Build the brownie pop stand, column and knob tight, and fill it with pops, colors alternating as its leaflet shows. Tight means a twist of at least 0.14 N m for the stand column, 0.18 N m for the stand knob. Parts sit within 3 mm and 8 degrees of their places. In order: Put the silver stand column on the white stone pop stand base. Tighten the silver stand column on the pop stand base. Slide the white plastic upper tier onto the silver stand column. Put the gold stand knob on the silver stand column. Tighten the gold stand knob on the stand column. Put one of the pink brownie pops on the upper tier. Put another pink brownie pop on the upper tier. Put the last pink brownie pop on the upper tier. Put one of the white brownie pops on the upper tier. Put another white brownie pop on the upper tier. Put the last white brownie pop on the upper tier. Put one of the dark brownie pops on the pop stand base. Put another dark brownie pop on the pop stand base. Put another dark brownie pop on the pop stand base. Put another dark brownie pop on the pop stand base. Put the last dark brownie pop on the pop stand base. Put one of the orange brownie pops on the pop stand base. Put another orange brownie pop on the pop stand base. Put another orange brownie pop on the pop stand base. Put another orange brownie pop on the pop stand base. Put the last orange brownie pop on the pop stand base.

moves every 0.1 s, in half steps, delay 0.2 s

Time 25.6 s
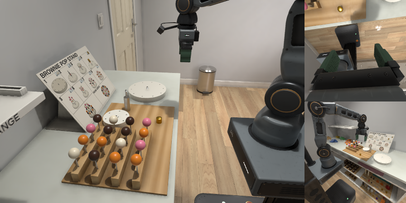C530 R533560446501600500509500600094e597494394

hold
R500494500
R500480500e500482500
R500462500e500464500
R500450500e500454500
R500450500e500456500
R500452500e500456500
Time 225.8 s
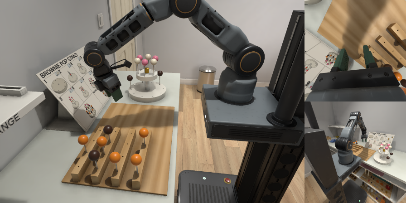C530 R461594422522595522570500429041e524507422

R492494377499470499500
R491502390499474499500
R495516408499478501500
R495528441499486501500
R499532473
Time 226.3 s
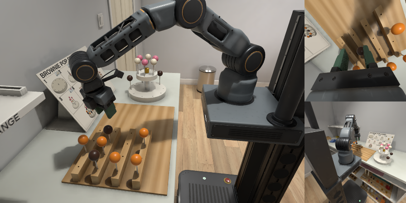C530 R459595392516595527585500448041e523513407

R497526494
R499516501
R500508500
hold
hold
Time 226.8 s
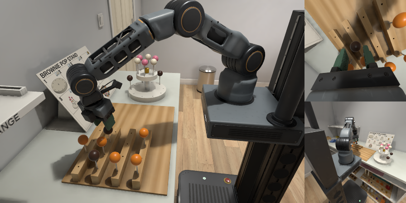C530 R458600389515595527587500450041e522517405

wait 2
R499520501
R499540501
R499548501
R500542500500500500488
R500526500
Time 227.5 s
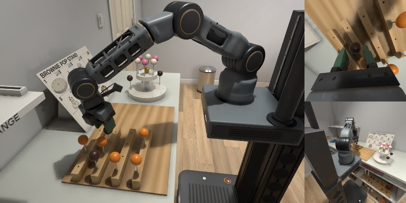C530 R458606389516595527587500450041e520520404

hold
hold
hold
hold
hold
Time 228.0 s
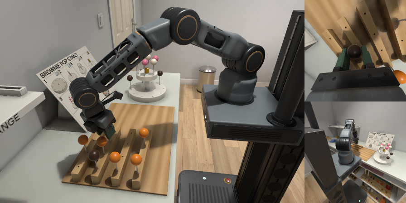C530 R458610389515595527587500450032e519522404

R501498501500500500496
R500496500
R500484500
R500470500
R500450500
R501434501
R501412501
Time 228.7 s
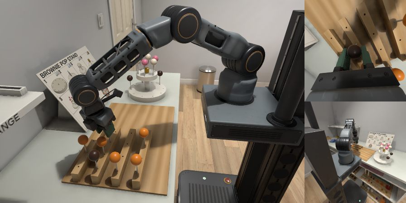C530 R458606389515595527587500450032e521519405

R503394503500498500500
R507382513500492500500
R516384531501484499500
R533418566501468499500
R548458596501454499500
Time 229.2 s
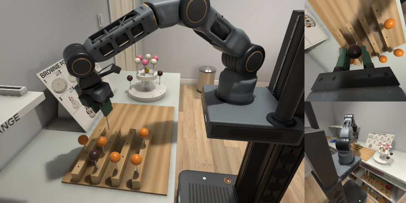C530 R459580390514595527589500454032e528506409

R556496613500446500500
R557518614500442500500
R557530614503442500500
R557530614503442500500
R557530614501442501500
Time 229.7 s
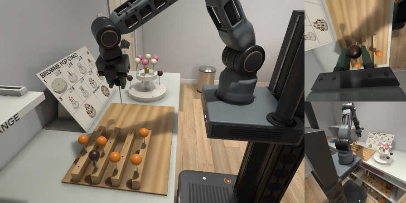C530 R472575416501595530600500496032e546488422

R559530613500442500500
R557530611501442499500
R557530611503442500500
R557530614503442500500
R557530611503444500500
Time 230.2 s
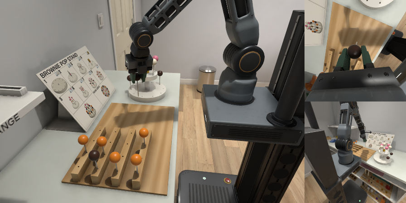C530 R487583445486595527588500547032e561481433

R552526600501450499500
R545522587501456501500
R540520581501460501500
R538520577503462500500
R538520574501462499500
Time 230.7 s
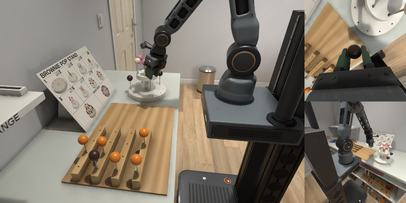C530 R500590471474595518558501581032e566480440

R537520573501462499500
R538522574501462499500
R540528576501460499500
R531530556501470499500
R516532529501484499500
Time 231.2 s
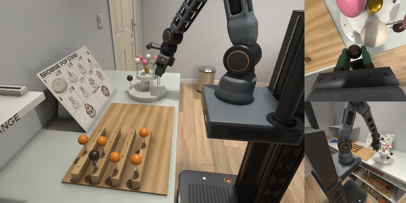C530 R510595490470595508528501596032e564482451

R504526507
R501516501
R501506501
R500502500500498500500
hold
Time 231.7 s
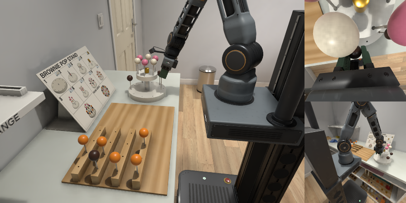C530 R514601496470595505518500598032e562485457

hold
hold
R500500497
R499502493
R497504491497500500500
R497504491
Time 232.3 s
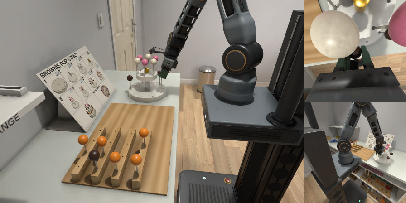C530 R514602495470595505517500599032e561485457

R497504491496500499500
R499504493
R499504493497500500500
R499506496497500500500
R500506497
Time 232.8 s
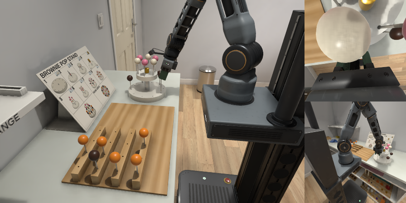C530 R513603493471596503517503599032e561485457

R499506499
R499506499
R500508500
R500512500
R500512500
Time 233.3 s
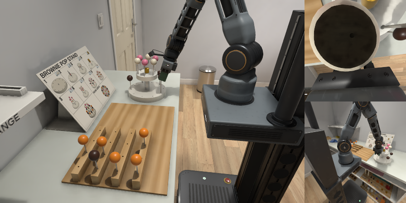C530 R513605493471596501517504599032e559486458

R500512500
R503512500
R503512500499500501500
R503510500
R503510500
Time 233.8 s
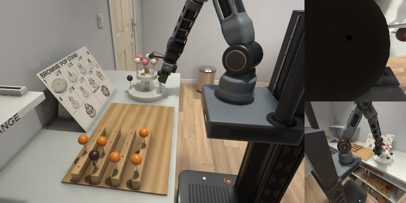C530 R513608493470596501517504599032e558487460

R503512500501500501500
R503512500
hold
hold
R500500500
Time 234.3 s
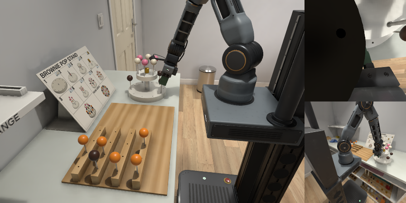C530 R514610493469595501517504599032e557488462

hold
hold
hold
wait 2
R500500500499500501514
R500500500499500501510
